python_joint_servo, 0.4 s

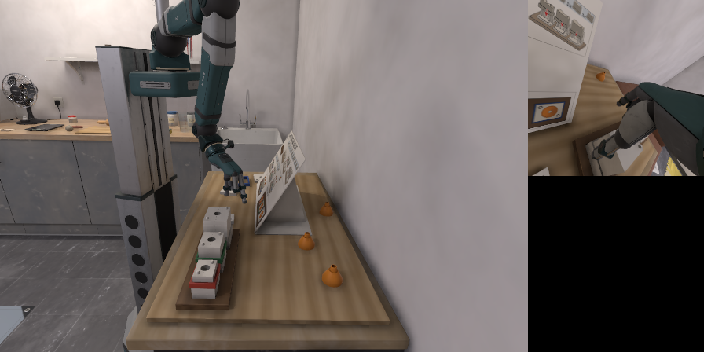R joints 37 73 132 -70 2, 362 -208 159, 14 -8 -99, 77 -62 15, 62, tips 14 -6 125, 15 100 126, 6 44 74. Torso joints 985. Base. Camera 626 -952 528, -21 91 -36, 97 24 2
arm.servo_j([0.648, 1.267, 2.302, -1.229, 0.039])
arm.gripper.move(0.062)
arm.move_thumb(0.014, -0.006, 0.125)
arm.move_index(0.015, 0.100, 0.126)
arm.move_middle(0.006, 0.044, 0.074)
torso.move(0.985)
base.move(0.000, 0.000, 0.000)

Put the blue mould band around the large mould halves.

arm.servo_j([0.476, 1.370, 2.335, -1.402, -0.120])
